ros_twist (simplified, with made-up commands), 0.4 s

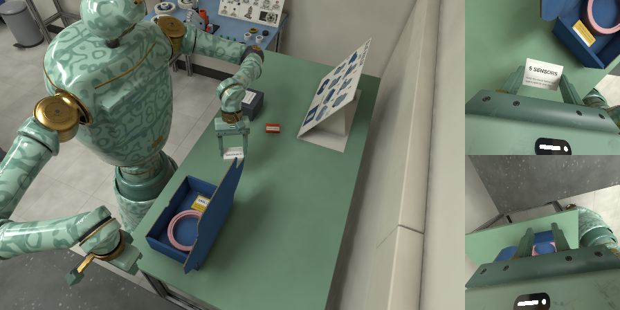R 424 -418 972, 1 0 -100, -100 -9 -1, 36. L 444 68 915, 21 -29 -93, -81 -58 0, 69. Base. Camera 782 -504 1726, -32 54 -78, 86 51 -1

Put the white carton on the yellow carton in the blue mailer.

right_twist: {linear: {x: 0.000, y: 0.000, z: 0.000}, angular: {x: 0.00, y: 0.00, z: 0.00}}
right_gripper: {position: 0.036}
left_twist: {linear: {x: -0.056, y: -0.175, z: 0.003}, angular: {x: -0.02, y: 0.00, z: -0.56}}
left_gripper: {position: 0.065}
cmd_vel: {linear: {x: 0.000, y: 0.000}, angular: {z: 0.000}}
